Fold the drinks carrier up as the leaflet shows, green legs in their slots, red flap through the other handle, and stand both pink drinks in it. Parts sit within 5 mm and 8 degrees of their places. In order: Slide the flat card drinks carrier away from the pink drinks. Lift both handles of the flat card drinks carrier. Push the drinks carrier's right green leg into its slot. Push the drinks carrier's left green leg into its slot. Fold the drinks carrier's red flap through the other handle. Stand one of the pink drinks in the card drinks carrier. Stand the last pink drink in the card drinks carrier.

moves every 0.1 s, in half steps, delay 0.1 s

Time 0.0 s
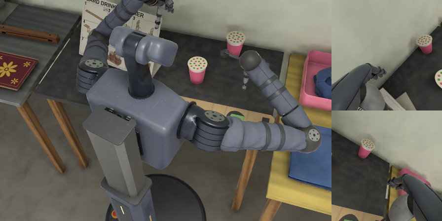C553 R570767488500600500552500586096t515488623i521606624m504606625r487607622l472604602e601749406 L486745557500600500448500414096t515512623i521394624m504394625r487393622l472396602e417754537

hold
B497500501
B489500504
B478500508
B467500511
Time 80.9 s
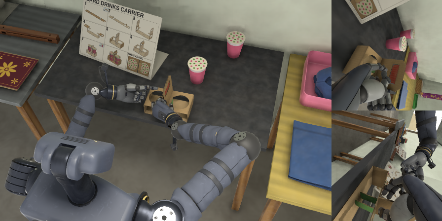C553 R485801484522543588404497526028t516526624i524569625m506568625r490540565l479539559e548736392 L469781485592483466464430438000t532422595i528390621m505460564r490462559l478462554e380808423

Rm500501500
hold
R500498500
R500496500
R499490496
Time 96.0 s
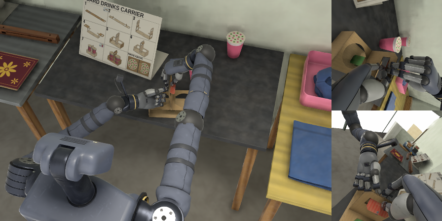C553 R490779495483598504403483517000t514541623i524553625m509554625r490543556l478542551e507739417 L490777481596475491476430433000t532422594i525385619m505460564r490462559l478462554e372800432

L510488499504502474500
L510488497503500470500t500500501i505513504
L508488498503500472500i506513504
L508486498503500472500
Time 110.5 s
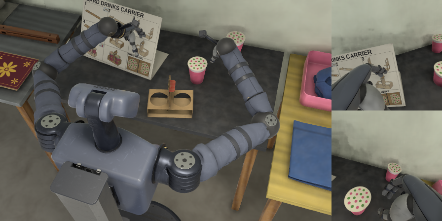C553 R538770522470594517549500587028t515525625i524568625m506569626r490540566l478539560e571749422 L458763537533594494483500401096t515512623i524394624m506394625r490460566l478461560e369752493

B517500500
hold
hold
hold
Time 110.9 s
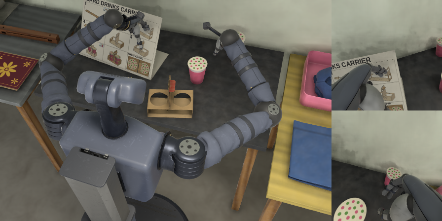C553 R542770532470594516550500587028t515525625i524568625m506569626r490540566l478539560e574749430 L463763548533594494483499401096t515512623i524394624m506394625r490460566l478461560e373752502

hold
hold
hold
hold
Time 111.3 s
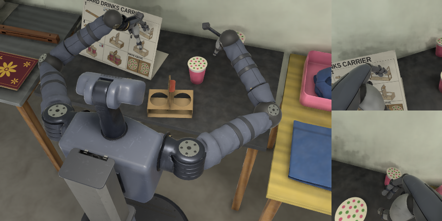C553 R542770532470594517550500587028t515525625i524568625m506569626r490540566l478539560e574749430 L462763547533594494483500401096t515512623i524394624m506394625r490460566l478461560e372752502

hold
hold
hold
hold
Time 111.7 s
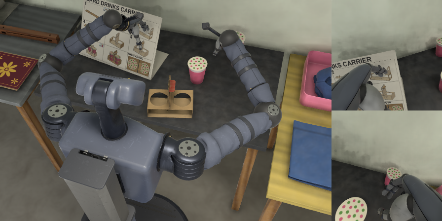C553 R542770532470594517549500587028t515525625i524568625m506569626r490540566l478539560e574749430 L462763547533594494483500401096t515512623i524394624m506394625r490460566l478461560e372752502

hold
hold
hold
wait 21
B500500506
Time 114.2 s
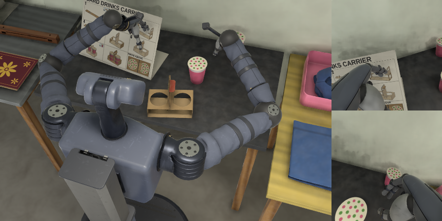C553 R542770532470594517549500587028t515525625i524568625m506569626r490540566l478539560e574749430 L462763547533594494483500401096t515512623i524394624m506394625r490460566l478461560e372752502

B500500521
R496500501 B500500536
L494500501 B500500542
B500500535
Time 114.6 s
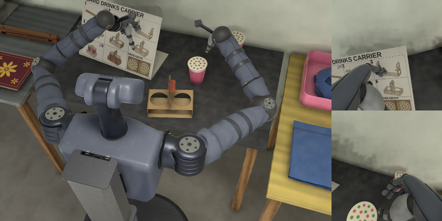C553 R531770539469594515543500590028t515525625i524568625m506569626r490540566l478539560e571749438 L451763548534594497491500400096t515512623i524394624m506394625r490460566l478461560e366752497

B500500518
R508500497
hold
L504500499
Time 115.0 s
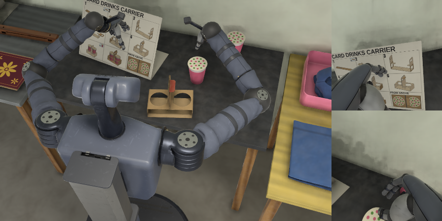C553 R524770542469594513539500592028t515525625i524568625m506569626r490540566l478539560e567749446 L442763548534594498496500400096t515512623i524394624m506394625r490460566l478461560e359752492

hold
hold
hold
hold
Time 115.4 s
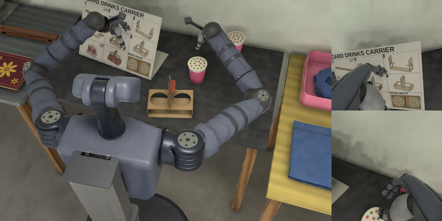C553 R524770542469594513539500592028t515525625i524568625m506569626r490540566l478539560e568749445 L443763548534594498495500400096t515512623i524394624m506394625r490460566l478461560e359752492

hold
hold
hold
hold
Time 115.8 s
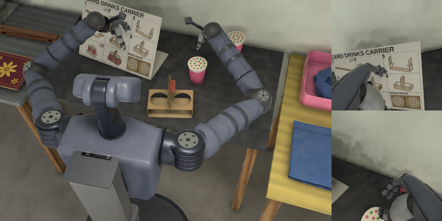C553 R524770542469594513539500592028t515525625i524568625m506569626r490540566l478539560e568749445 L443763548534594498495500400096t515512623i524394624m506394625r490460566l478461560e359752492

hold
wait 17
R539508519503510504500t500498500i500502500m500502500
R578514540505520505500t500490500i500510500m500510500
R593520548505526507500t500481500i500518500m500518500
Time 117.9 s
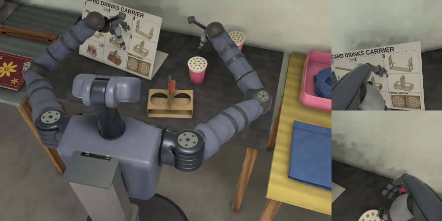C553 R529771545468593516543500590031t515524625i524570625m506570626r490540566l478539560e568750445 L443763548534594498495500400096t515512623i524394624m506394625r490460566l478461560e359752492

R591520548505526507500t500475500i500524500m500523500
R589518548507524507500t500474499i500526499m500526499
R589518546507524507500t500480498i500519498m500521499
R591522546507526507500
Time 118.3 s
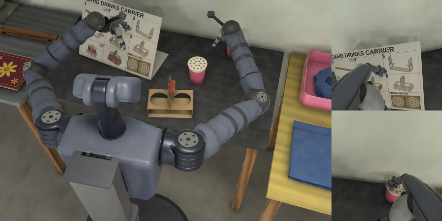C553 R550775556466591526559499581089t515495625i524599625m507598626r490540566l478539560e567752446 L443763548534594498495500400096t515512623i524394624m506394625r490460566l478461560e359752492

R591524548507526507500i500504499e477496527
R592520550507526507500m500501500
R583512547507524505500
R550506527504516501500
